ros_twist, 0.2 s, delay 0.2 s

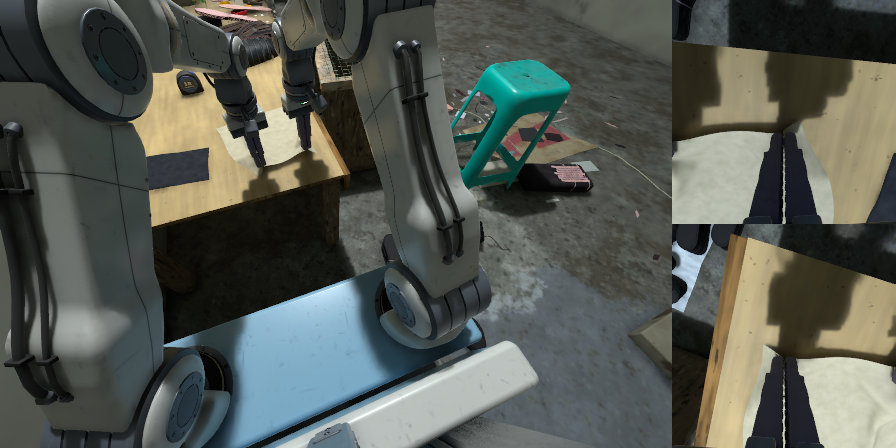R 762 -134 453, 0 1 -100, -19 98 1, 2. L 739 -4 453, 1 0 -100, -19 98 0, 2. Camera 225 -24 899, 50 -18 -84, -34 -94 0

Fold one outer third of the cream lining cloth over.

right_twist: {linear: {x: 0.130, y: 0.023, z: 0.004}, angular: {x: 0.00, y: 0.00, z: 0.00}}
right_gripper: {position: 0.000}
left_twist: {linear: {x: 0.126, y: 0.026, z: 0.001}, angular: {x: 0.00, y: 0.00, z: 0.00}}
left_gripper: {position: 0.000}
